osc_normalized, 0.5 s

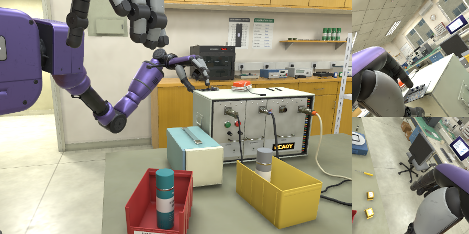R 661 56 531, 0 0 -100, 100 0 0, 168, tips 26 -18 216, 37 182 218, 7 183 219, -22 184 213, -49 181 180. L 397 941 326, 62 -10 -78, -77 13 -62, 38, tips 26 -37 218, 27 -126 220, 11 -76 130, -17 -70 116, -37 -68 104. Camera 1023 -310 503, -51 83 -24, 85 53 0

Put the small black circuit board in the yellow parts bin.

[0.000, 0.000, 0.000, 0.000, 0.000, 0.000, -1.00, 0.000, 0.000, 0.000, 0.000, 0.000, 0.000, 0.000, 0.000, 0.000, 0.000, 0.000, 0.000, 0.000, 0.000, 0.000, 0.032, -0.004, -0.013, -0.042, -0.231, 0.000, 0.54, 0.000, 0.000, 0.000, 0.000, 0.000, 0.000, 0.000, 0.000, 0.000, 0.000, 0.000, 0.000, 0.000, 0.000, 0.000]
